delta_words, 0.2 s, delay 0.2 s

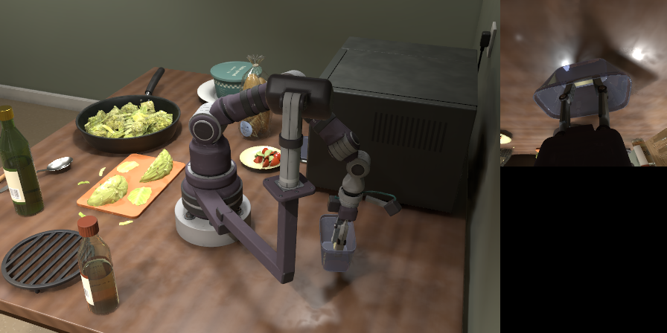R 177 681 837, -12 99 1, -5 0 -100, 31. Camera 719, 0 51 86, 100 0 0

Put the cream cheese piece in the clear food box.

R down 15 tipaway 0 close 6
